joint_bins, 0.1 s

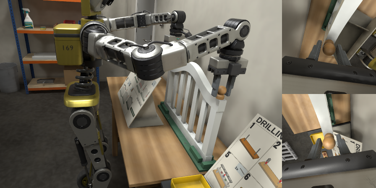R joints 85 65 -65 77 -97 109 99, 464 -459 318, 0 0 -100, 100 1 0, 41. L joints 98 11 -85 80 -83 98 -9, 460 -2 319, 0 0 -100, -98 -20 0, 41. Torso joints 481. Base. Camera 43 -1019 588, 22 88 -41, 98 -21 5

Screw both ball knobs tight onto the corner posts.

128 128 128 128 128 128 128 1 128 128 128 128 128 128 128 1 128 128 128 128
